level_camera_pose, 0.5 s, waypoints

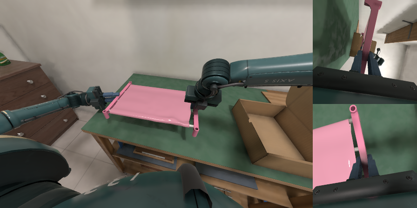R 170 311 330, 10 91 40, 97 0 -26, 15. L -195 321 413, 99 -2 12, -2 -100 0, 16. Base. Head 15 42. Camera 433, 0 67 74, 100 0 0
R542578332510591540597500474015 L451580353599498512498400500016 B500500500 E500500

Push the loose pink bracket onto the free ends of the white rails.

R540578333509591541597501475000 L454580353599498512498400500000 E501495
